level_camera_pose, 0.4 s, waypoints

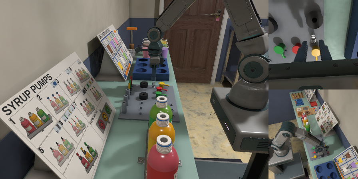R 101 397 931, 0 100 0, 9 0 100, 28. Camera 1265, 0 45 89, 100 0 0
R525599483500600500509500600028

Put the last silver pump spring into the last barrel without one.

R525603483500600499510501599028
